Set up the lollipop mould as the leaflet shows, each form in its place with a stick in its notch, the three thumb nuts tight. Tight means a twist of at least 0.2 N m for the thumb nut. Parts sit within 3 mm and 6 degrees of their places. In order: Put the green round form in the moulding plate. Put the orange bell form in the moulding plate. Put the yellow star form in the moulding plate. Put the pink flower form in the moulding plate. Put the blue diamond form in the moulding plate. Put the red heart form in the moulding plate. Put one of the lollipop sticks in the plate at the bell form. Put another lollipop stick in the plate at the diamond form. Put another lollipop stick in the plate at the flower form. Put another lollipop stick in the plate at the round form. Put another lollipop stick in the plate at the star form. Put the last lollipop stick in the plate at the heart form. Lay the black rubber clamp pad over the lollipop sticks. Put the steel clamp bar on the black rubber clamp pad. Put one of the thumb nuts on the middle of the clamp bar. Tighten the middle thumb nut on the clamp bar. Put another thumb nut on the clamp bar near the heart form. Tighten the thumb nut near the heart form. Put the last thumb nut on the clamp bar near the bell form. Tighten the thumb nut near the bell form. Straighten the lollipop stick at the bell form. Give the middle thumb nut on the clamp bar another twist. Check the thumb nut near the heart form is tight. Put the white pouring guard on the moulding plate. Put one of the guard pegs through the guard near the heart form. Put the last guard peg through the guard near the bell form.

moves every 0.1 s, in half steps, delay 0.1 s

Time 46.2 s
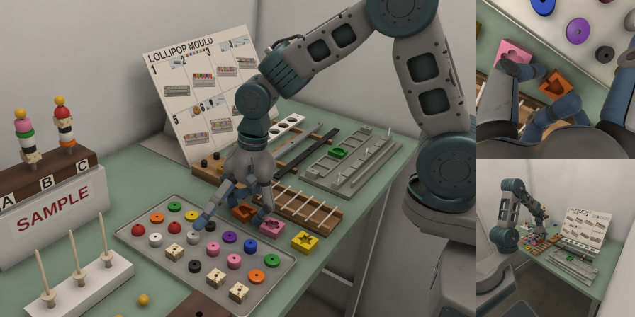C531 R510642429496600496432500573049t500466658i629500633m500534658r523500599e562528412

Rm500495501
Rm500494500
Rm500493500
hold
Rm500493500
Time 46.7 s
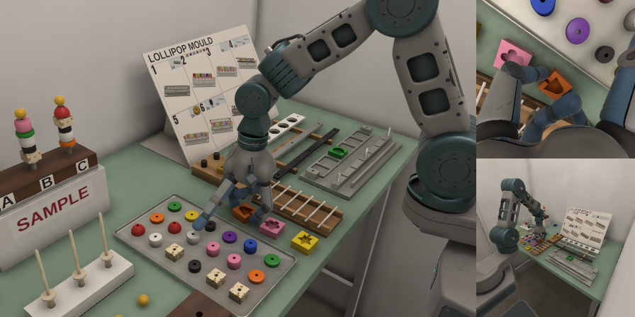C531 R510642429496600496432500573037t500471658i629500633m500527659r523500599e562528412

Rm500492499
Rm500490497
Rt500503499m500488495
Rt500505498
Rt500507497m500489495
R500500500t500509496
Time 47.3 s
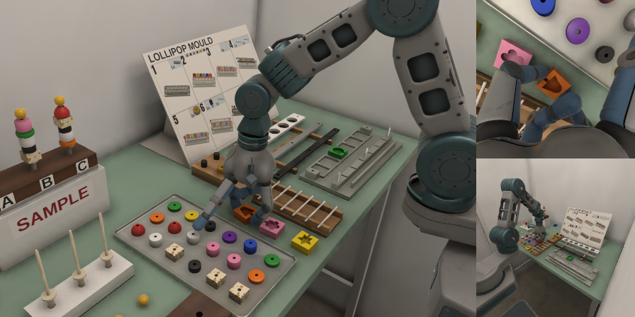C531 R510642429496600496432500573035t500470658i629500633m500524659r523500599e562528412

R500496500t500510496m500489495
R500490500t500512496
R500486500t500512497
R499482501
R499478501
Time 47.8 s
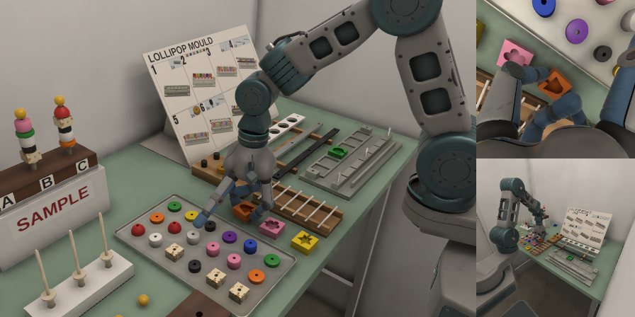C531 R510639429496600496432500573035t500473657i629500633m500527659r523500599e564527411

R501474501
R500478500
R500484500
hold
R500498500
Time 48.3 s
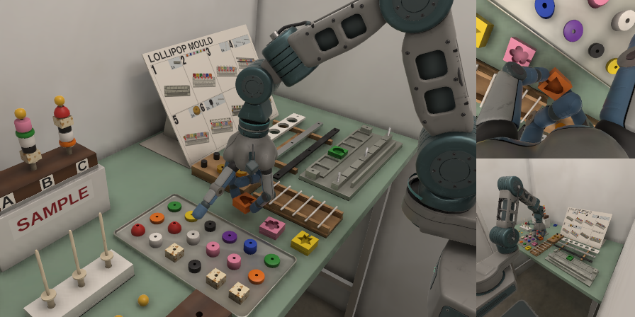C531 R510634429496600496432500573035t500473658i629500633m500527659r523500599e566525410

hold
hold
R506492503
R512480510
R520466519500498500500
R530460530
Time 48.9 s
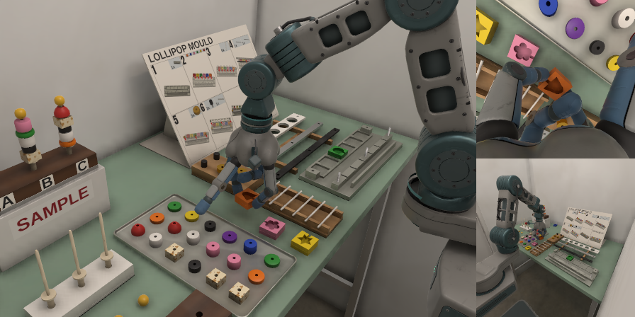C531 R513630431496600496431500573035t500473658i629500633m500527659r523500599e570524410

R543468544500496500500
R557480559
R566490570500496500500
R569496573
R570500574501496499500
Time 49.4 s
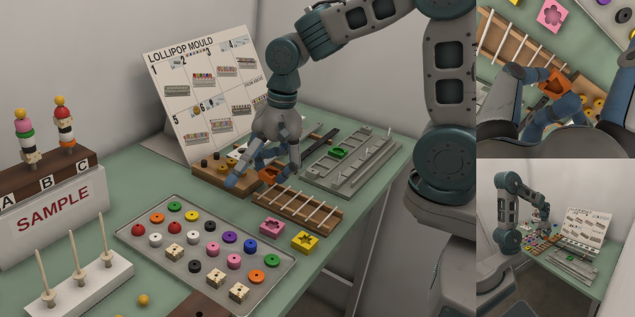C531 R526625445496600496429499571035t500473658i629500633m500527659r523500599e579521414

R572500576
R572498576499496499500
R569498575499496499500
R569498575501496499500
R570498574
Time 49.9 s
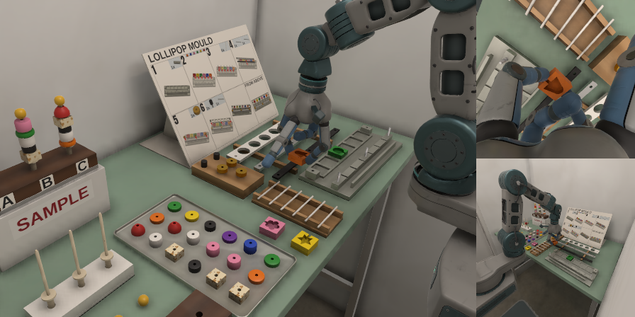C531 R545625465496600496427500568035t500473658i629500633m500527659r523500599e588521423

R570498574500498500500
R570500574500496500500
R570500574
R570498574501498499500
R570498577501496499500
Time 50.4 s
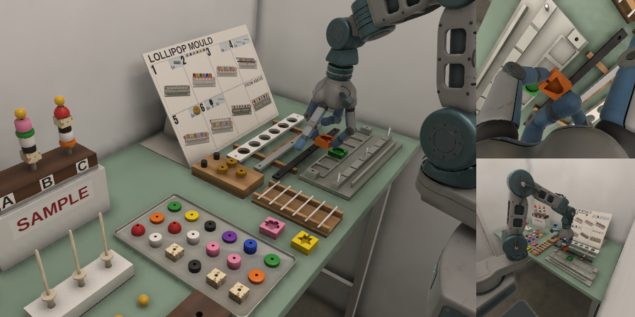C531 R565625487497600496425500566035t500473658i629500633m500527659r523500599e598522436

R570500577500496500500
R569500575501496501500
R567498571
R563498567501498499500
R557500562501498499500
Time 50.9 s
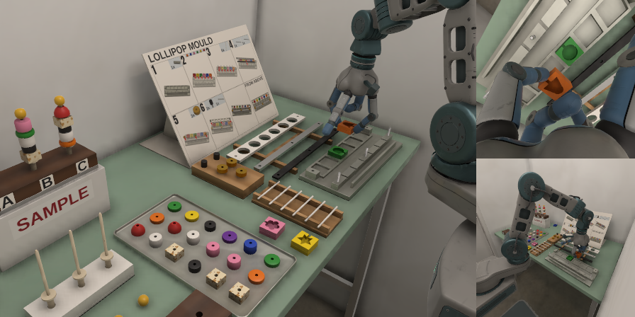C531 R582624505496600496423499563035t500473658i629500633m500527659r523500599e604524447

R550504555
R544508549500498500500
R536516537
R527522530
R520524522503500500500
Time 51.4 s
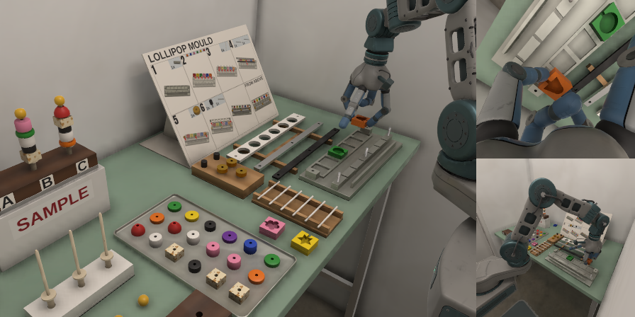C531 R595628519497600496421500562035t500473657i629500633m500527659r523500599e610530459

R515522516
R509518510
R505512506
R503506503
hold
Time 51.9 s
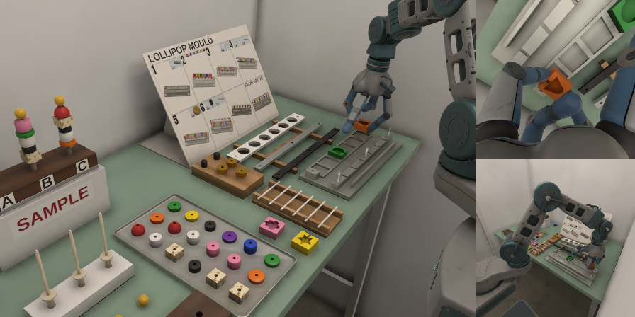C531 R597632522496600497421499562035t500473657i629500633m500527659r523500599e611532462

hold
hold
R500504497
R500510497
R500512500
R500512500
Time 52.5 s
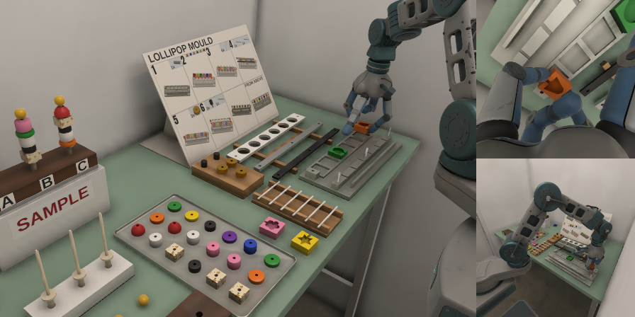C531 R597634522496600497421499562035t500473657i629500633m500527659r523500599e611532463

R500512500
R500510500
R500508500
R500506500
R500504500
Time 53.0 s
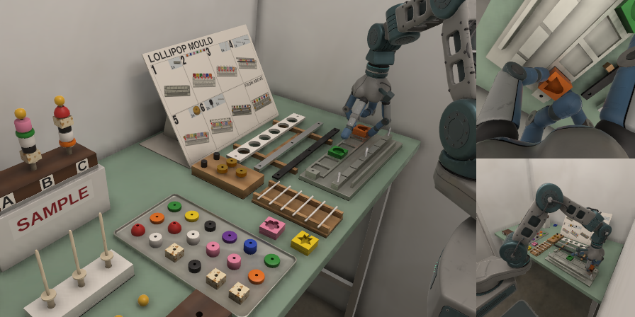C531 R597636522496600497421499562035t500473657i629500633m500527659r523500599e611533464

hold
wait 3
R501500499
R501502499
hold
R500502500
